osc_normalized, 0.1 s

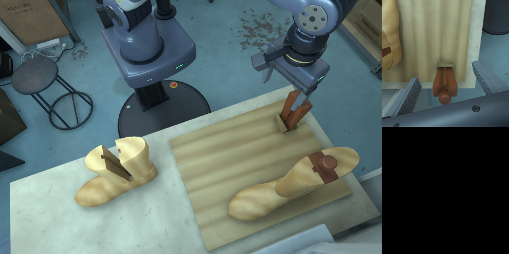R 536 190 239, -1 -1 -100, -99 -13 1, 85. Base. Camera 726 -116 708, -41 16 -90, 48 87 -7

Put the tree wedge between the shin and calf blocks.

[0.016, 0.102, -0.016, 0.002, -0.003, -0.095, -0.54, 0.000, 0.000, 0.000]
